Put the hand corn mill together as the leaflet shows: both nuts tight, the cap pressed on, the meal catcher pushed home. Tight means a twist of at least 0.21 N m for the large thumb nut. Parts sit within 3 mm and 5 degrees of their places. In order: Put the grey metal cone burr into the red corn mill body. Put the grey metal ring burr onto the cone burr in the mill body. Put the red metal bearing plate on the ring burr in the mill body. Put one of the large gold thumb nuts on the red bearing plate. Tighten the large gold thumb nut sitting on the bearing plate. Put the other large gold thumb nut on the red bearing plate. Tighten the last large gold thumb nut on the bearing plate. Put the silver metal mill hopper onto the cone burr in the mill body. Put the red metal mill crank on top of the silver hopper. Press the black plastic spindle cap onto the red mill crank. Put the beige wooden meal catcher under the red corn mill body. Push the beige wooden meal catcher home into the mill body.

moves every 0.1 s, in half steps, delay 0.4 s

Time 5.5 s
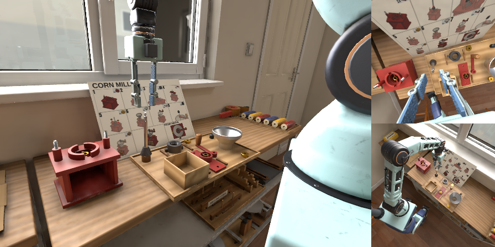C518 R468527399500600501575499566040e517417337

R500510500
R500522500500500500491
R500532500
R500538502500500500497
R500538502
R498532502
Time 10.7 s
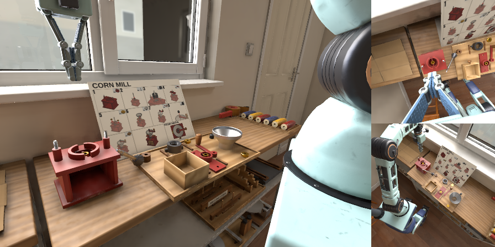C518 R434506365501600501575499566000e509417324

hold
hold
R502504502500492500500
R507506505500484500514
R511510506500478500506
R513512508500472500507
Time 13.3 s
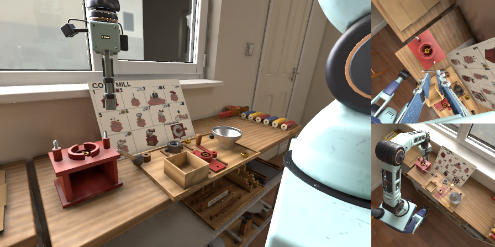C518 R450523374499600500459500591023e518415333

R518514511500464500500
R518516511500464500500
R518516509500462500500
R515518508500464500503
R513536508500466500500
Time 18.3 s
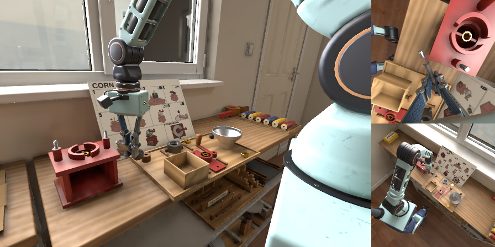C518 R460561378499600500402499520010e513425349

R500488500
hold
hold
hold
R500492500496500501500
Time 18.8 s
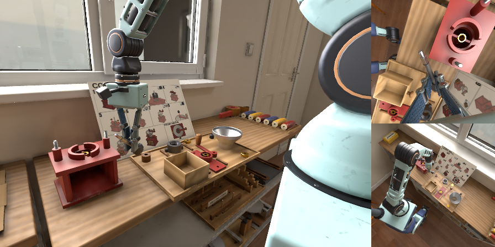C518 R460556378499600500402499520010e514424348

R498482498492500503500
R498474498488502504500
R498470498485504505500
R496464499481504505500
R495460497481504505500
R495458497479504507500
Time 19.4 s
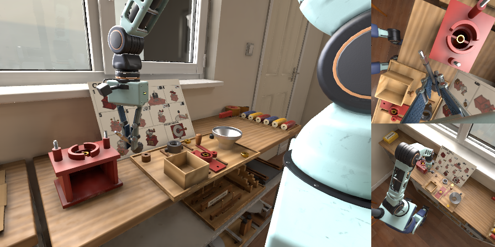C518 R460554378498600495402499521010e517423350

R497460496479504507500
R497462496481504505500
R495462497481504505500
R493462497479504505500
R496462499479506505500
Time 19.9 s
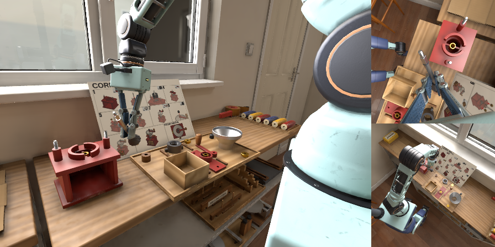C518 R459545377493598479403498524010e523423354

R495462497479504505500
R495462495479504505500
R493462497479504507500
R489464496481504507500
R480468489483506505500
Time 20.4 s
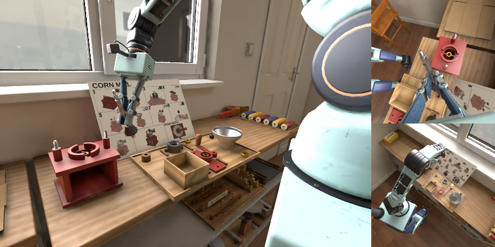C518 R458535377486591461404498529010e528425359

R471476486485508505500
R463480484487508506500
R460482480487506506500
R458484478487508506500
R456484479487508506500
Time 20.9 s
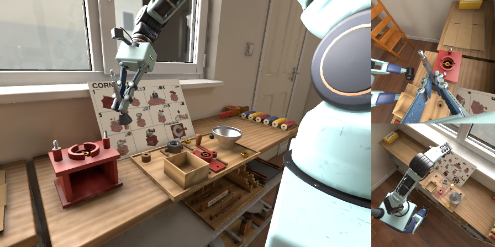C518 R455525375480581445406499533010e530428364

R454482479487508506500
R454484479487508506500
R460492480487508506500
R467500485487508506500
R476514492
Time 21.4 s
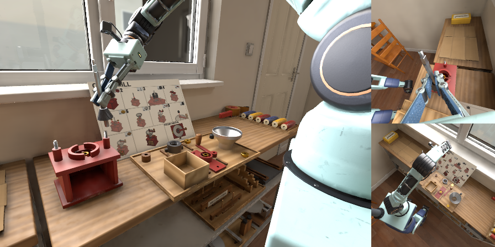C518 R442520369470571436409499541010e527432367

R487528496
R495538497
R500542500
R502538500
R500530500
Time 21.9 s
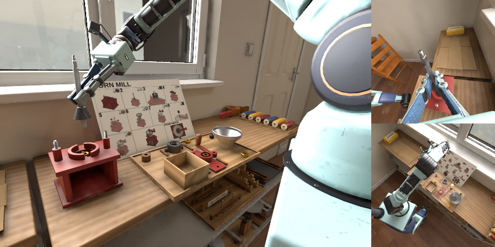C518 R433520365464564432411499546010e524437370

R500522500
R500516502
hold
R500500500
hold
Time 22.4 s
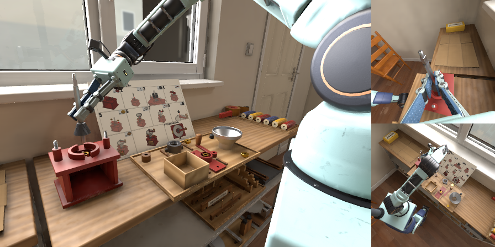C518 R433531365464564432411499546010e523442373

hold
R502502500
R502504498498500502500
R500508498
R500512498
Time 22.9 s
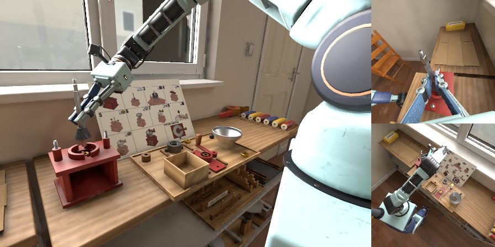C518 R432532365464564432411499546010e522442373

R500512500
R500508500
R502504498
R502504498498500500500
hold
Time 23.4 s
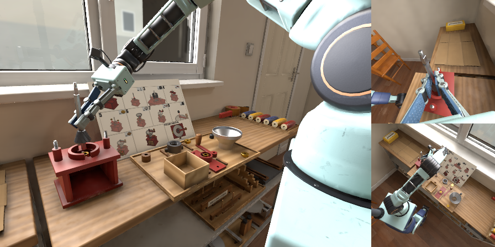C518 R432535364463563431411498546010e522444374

hold
hold
hold
hold
R502500502
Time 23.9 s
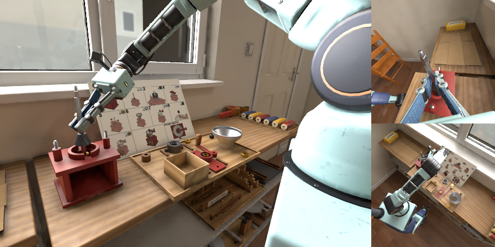C518 R433536364463562431411499546010e522445375

R502502502
R502504502
R500504500
R500504500
R500504500
R500504500e493500495
R500504500
R500504500
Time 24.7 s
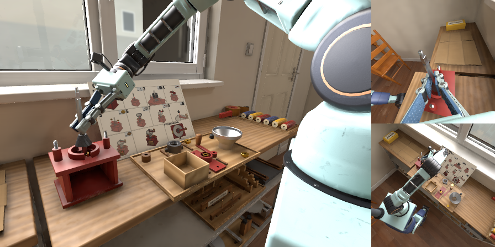C518 R433537364463562431411499546010e522445375

R500502500
hold
hold
hold
R500500500
